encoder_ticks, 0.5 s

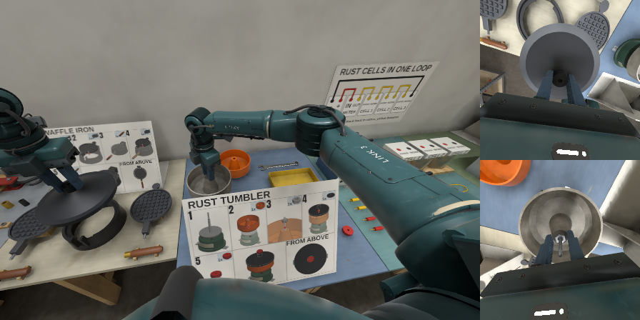R joints 86 9 -97 62 -91 81 120, 554 -33 177, 1 0 -100, -92 -40 -1, 28. L joints 118 51 -122 92 -73 80 34, 497 306 289, 1 0 -100, -1 -100 0, 27. Torso joints 459. Base. Head -16 41. Camera 111 -23 616, 73 -21 -66, -27 -96 0
3025,2151,947,2753,1018,2974,3410,28,3390,2627,658,3091,1218,2953,2436,27,459,0,0,2048,1867,2514

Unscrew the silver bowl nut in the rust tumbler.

3025,2151,947,2752,1017,2974,3410,0,3390,2626,659,3091,1218,2954,2436,1,459,0,0,2048,1867,2513
